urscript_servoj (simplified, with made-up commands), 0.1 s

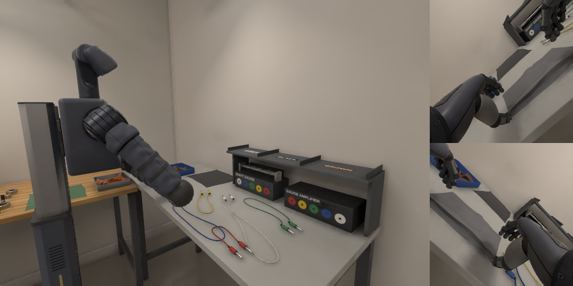R joints 38 23 -97 134 -23 -105 80, 341 -4 60, 35 1 -94, 92 20 34, 50, tips 15 14 124, 21 79 125, 4 79 125, -12 80 122, -27 82 109. L joints 7 70 -72 144 -40 -67 88, 340 210 51, 43 1 -90, -89 16 -42, 50, tips 15 -14 125, 21 -79 125, 4 -79 125, -12 -80 122, -28 -82 109. Torso joints 740. Base. Camera -33 -955 432, 58 80 -15, 81 -59 -2
right: servoj([0.6680, 0.4007, -1.6969, 2.3390, -0.3957, -1.8267, 1.3881])
right: rq_move(122)
right: set_thumb([0.015, 0.014, 0.124])
right: set_index([0.021, 0.079, 0.125])
right: set_middle([0.004, 0.079, 0.125])
right: set_ring([-0.012, 0.080, 0.122])
right: set_little([-0.027, 0.082, 0.109])
left: servoj([0.1242, 1.2290, -1.2504, 2.5165, -0.6943, -1.1779, 1.5412])
left: rq_move(123)
left: set_thumb([0.015, -0.014, 0.125])
left: set_index([0.021, -0.079, 0.125])
left: set_middle([0.004, -0.079, 0.125])
left: set_ring([-0.012, -0.080, 0.122])
left: set_little([-0.028, -0.082, 0.109])
set_torso([0.740])
set_base([0.000, 0.000, 0.0000])

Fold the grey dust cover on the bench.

right: servoj([0.6652, 0.4004, -1.6959, 2.3399, -0.3980, -1.8276, 1.3855])
right: set_middle([0.004, 0.080, 0.125])
right: set_little([-0.027, 0.082, 0.110])
left: servoj([0.1203, 1.2288, -1.2438, 2.5162, -0.6913, -1.1760, 1.5386])
set_torso([0.765])
